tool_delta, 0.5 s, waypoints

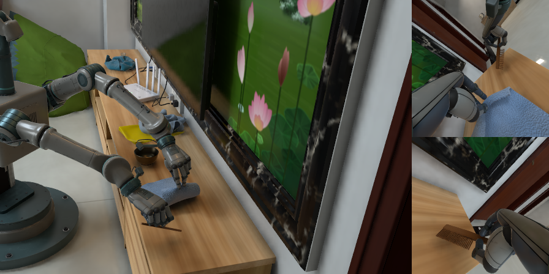R -70 808 1028, 26 95 -17, 83 -31 -47, 0, tips 18 36 105, 19 58 104, 7 32 70, -8 29 64, -17 30 57. L -29 799 1263, 30 94 -15, -44 28 85, 1, tips 15 -40 123, 24 -60 122, 1 -52 124, -8 -29 64, -17 -31 56. Camera 1256, 3 44 90, 100 -8 0

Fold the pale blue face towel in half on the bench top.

R500500500t500505496i502493496m500500500r500500499l501500501 L503480545507502497499t503479491i499506498m504512494r500500499l501501501
